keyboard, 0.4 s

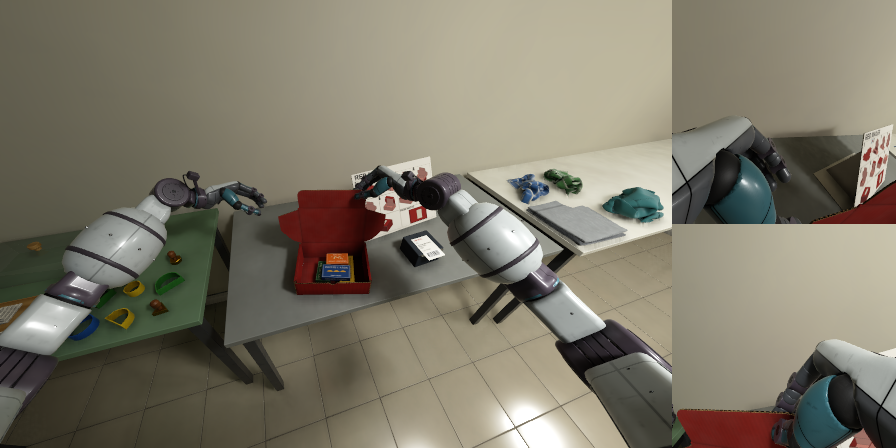R 77 421 617, -77 63 12, -1 -20 98, 0, tips 22 49 153, 31 67 155, 5 66 153. L -271 479 623, 82 57 -4, 2 -9 -100, 42, tips 21 -27 153, 30 -90 155, 6 -89 154. Base. Head 0 42. Camera 1518, 0 67 74, 100 0 0

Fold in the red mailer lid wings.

R> f4 s14 i14 index 0 -1 -1
